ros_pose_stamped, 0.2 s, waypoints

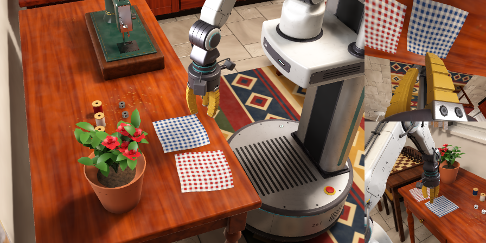R 472 200 840, 0 0 -100, 47 -88 0, 35. Camera 805 1067 1631, -22 -71 -67, -95 31 -2
pose: {position: {x: 0.4717, y: 0.1999, z: 0.8405}, orientation: {x: 0.970, y: 0.244, z: -0.001, w: 0.001}}
gripper: {position: 0.0346}

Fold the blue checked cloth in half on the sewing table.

pose: {position: {x: 0.4707, y: 0.1964, z: 0.8122}, orientation: {x: 0.970, y: 0.243, z: 0.000, w: 0.001}}
gripper: {position: 0.0457}
